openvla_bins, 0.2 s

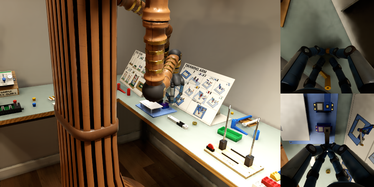R 203 40 1510, -1 94 35, 98 8 -20, 1, tips 0 -10 180, 10 0 180, 0 11 180, -11 0 180. L 179 -102 1987, -4 93 36, -77 20 -60, 24, tips 0 22 179, 22 0 179, 0 -22 179, -22 0 179. Base. Camera 652, 4 -93 -36

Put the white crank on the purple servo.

128 129 128 128 128 128 0 128 127 128 129 128 128 128 128 128 127 128 129 128 128 128 128 128 128 32 128 128 128 128 128 128 128 128 128 128 128 128 128 128 128
